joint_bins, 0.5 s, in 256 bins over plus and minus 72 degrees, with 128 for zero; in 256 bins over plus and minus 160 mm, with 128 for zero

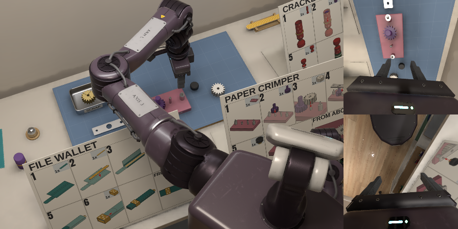R joints 7 -5 -42 106 3 -115 40, 373 42 912, 0 0 -100, 0 100 0, 110. L joints 57 77 -65 77 -81 -6 50, 434 533 912, 0 0 -100, 62 78 1, 54. Torso joints 783. Base. Camera -363 -91 2345, 40 33 -85, 61 -79 -2

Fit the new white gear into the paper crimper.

128 128 128 128 128 128 128 255 156 103 95 118 132 130 141 140 128 128 128 128
